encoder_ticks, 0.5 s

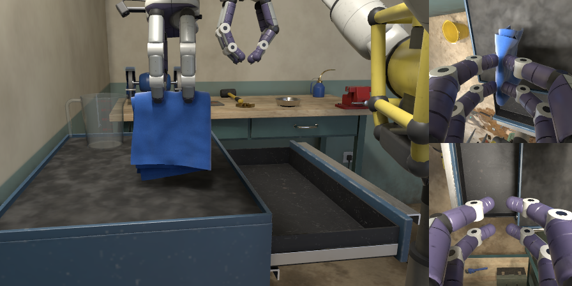R joints 142 40 -109 110 137 -87 46, 500 -200 1216, -4 14 -99, 95 32 1, 20, tips 29 -23 234, 29 23 235, -29 23 235, -29 -23 234. L joints 132 16 -115 91 -55 103 -14, 611 191 1147, -9 39 -92, 21 -89 -40, 4, tips 29 15 232, 29 -15 232, -29 -16 233, -29 13 231. Torso joints 566. Camera 404 945 1242, 16 -96 -24, -99 -16 0
3661,2504,808,3300,3603,1059,2570,20,29,-23,234,29,23,235,-29,23,235,-29,-23,234,3555,2229,737,3085,1422,3224,1884,4,29,15,232,29,-15,232,-29,-16,233,-29,13,231,566

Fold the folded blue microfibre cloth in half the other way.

3662,2502,808,3299,3603,1057,2570,20,30,-23,235,29,23,235,-29,23,235,-29,-24,235,3602,2370,713,3190,1410,3231,1876,0,29,-8,221,29,20,213,-29,20,214,-29,-21,214,566
